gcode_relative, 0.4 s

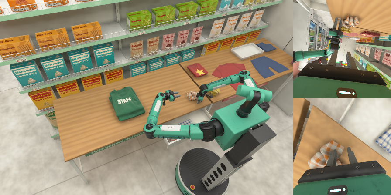R 535 -133 825, 3 -3 -100, -71 70 -4, 34. L 581 130 1016, 1 -97 -26, 100 1 1, 30. Base. Camera -305 938 2359, 56 -30 -77, -42 -90 4

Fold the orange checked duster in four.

T1 G91 G1 X-0.2 Y0.1 Z-3.6 A0.2 B0.5 C0.0 S34.1
